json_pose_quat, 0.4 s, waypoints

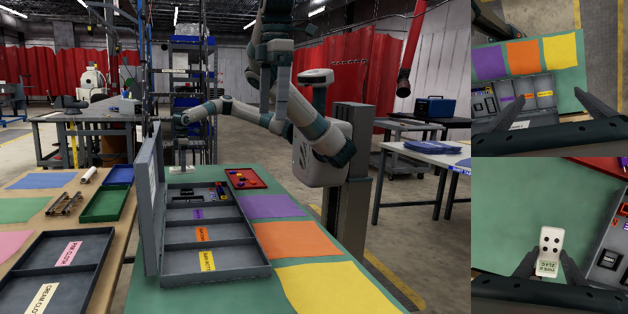R 678 -296 76, 0 0 -100, -16 99 0, 56. L 471 566 461, 0 0 -100, 0 100 0, 128. Base. Camera 711 1319 537, -19 -95 -24, -98 19 2
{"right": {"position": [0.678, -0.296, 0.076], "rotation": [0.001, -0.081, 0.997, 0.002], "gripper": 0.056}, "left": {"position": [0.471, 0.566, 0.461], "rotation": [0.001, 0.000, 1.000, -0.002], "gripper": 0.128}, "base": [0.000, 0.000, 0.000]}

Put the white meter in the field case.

{"right": {"position": [0.664, -0.134, 0.102], "rotation": [0.003, -0.026, 1.000, 0.004], "gripper": 0.050}, "left": {"position": [0.471, 0.567, 0.460], "rotation": [0.002, 0.000, 1.000, -0.002]}}
